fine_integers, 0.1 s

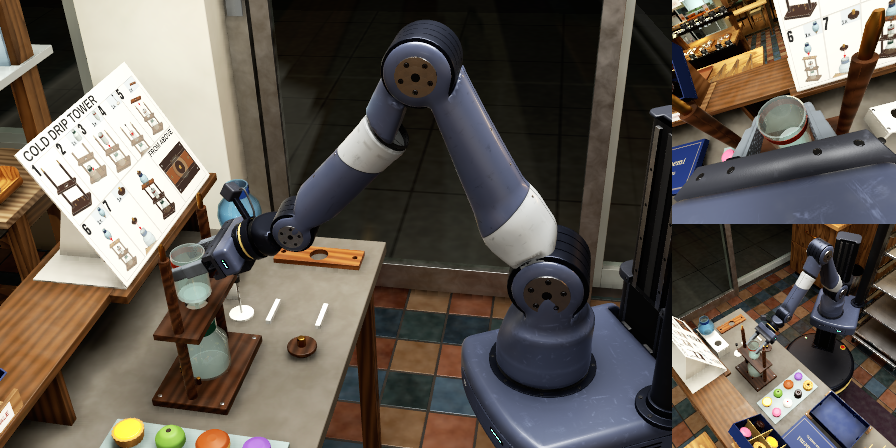R 564 -309 245, 79 -44 -42, -49 -87 0, 57. Base. Camera 583 888 1031, -19 -82 -53, -96 27 -7
56427,-30881,24524,23622,-6168,15075,5740,0,0,0

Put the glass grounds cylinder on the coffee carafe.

56424,-30955,24012,23626,-6168,15073,4745,-14,10,0
